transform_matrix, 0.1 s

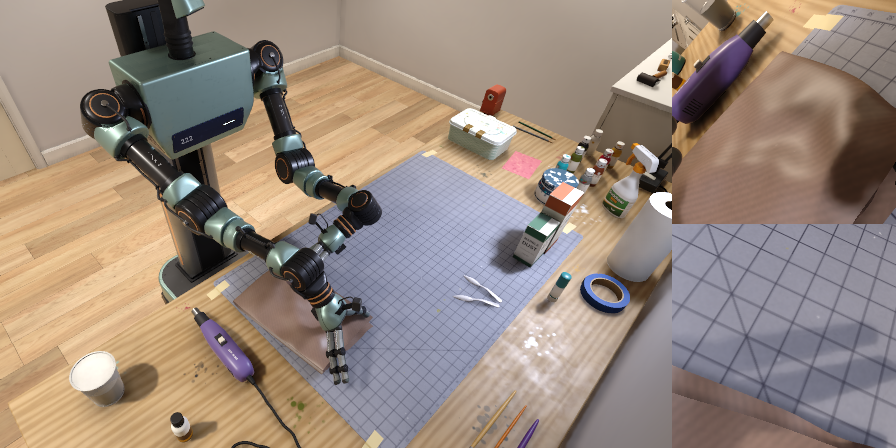R 803 -90 19, 63 14 -77, 43 -88 19, 126, tips 0 -102 126, 12 102 128, -12 101 129. L 560 -59 60, -16 -86 -48, -64 46 -61, 126, tips 0 74 145, 12 -73 146, -12 -73 147. Camera 1114 -515 916, -49 52 -70, 70 71 4
right matrix: 0.649 0.429 0.628 0.803 0.448 -0.883 0.140 -0.090 0.615 0.191 -0.765 0.019; gripper: 0.126; thumb: 0.000 -0.102 0.126; index: 0.012 0.102 0.128; middle: -0.012 0.101 0.129
left matrix: -0.749 -0.644 -0.157 0.560 -0.215 0.460 -0.861 -0.059 0.627 -0.611 -0.483 0.060; gripper: 0.126; thumb: 0.000 0.074 0.145; index: 0.012 -0.073 0.146; middle: -0.012 -0.073 0.147

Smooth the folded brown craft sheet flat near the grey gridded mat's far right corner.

right matrix: 0.649 0.429 0.629 0.803 0.450 -0.882 0.138 -0.089 0.614 0.193 -0.765 0.016; middle: -0.012 0.102 0.128
left matrix: -0.751 -0.642 -0.157 0.560 -0.214 0.460 -0.862 -0.059 0.625 -0.614 -0.483 0.059; thumb: 0.000 0.077 0.144
